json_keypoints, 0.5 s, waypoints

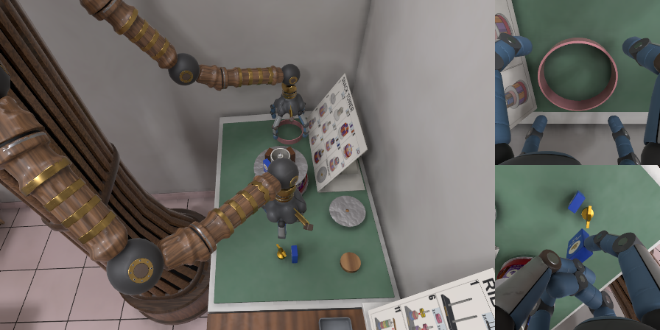R 627 -194 204, 0 0 -100, -99 15 0, 0, tips 0 20 148, 27 -1 180, 0 -24 109, -27 0 180. L 685 375 72, 0 0 -100, -70 -72 0, 162, tips 0 91 179, 91 0 179, 0 -91 179, -91 0 179. Base. Camera 602 -698 1195, -8 60 -79, 100 0 -9
{"right": {"points": [626.9, -193.9, 323.8, 637.0, -195.6, 203.9, 617.3, -192.5, 203.8], "thumb": [0.0, 19.7, 148.3], "index": [27.5, -0.5, 179.9], "middle": [0.0, -24.3, 108.6], "ring": [-26.6, 0.5, 179.9]}, "left": {"points": [685.4, 374.3, 192.4, 621.8, 309.1, 72.5, 748.3, 440.0, 72.4], "thumb": [0.0, 90.9, 179.2], "index": [91.3, 0.2, 179.1], "middle": [-0.1, -90.7, 179.1], "ring": [-91.2, 0.0, 178.8]}, "base": [0.0, 0.0, 0.000]}

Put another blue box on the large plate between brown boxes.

{"right": {"points": [657.8, -59.8, 375.1, 667.0, -63.3, 255.1, 648.2, -56.5, 255.2], "thumb": [0.0, 27.7, 137.9], "index": [12.4, -0.7, 172.8], "middle": [0.0, -26.3, 113.4], "ring": [-11.1, 0.3, 172.3]}, "left": {"points": [684.9, 374.6, 192.4, 621.3, 309.4, 72.4, 747.8, 440.3, 72.4], "thumb": [0.0, 90.3, 179.1], "index": [91.9, 0.2, 179.0], "middle": [-0.1, -91.0, 179.1], "ring": [-91.6, 0.0, 178.8]}, "base": [0.1, 0.1, 0.000]}
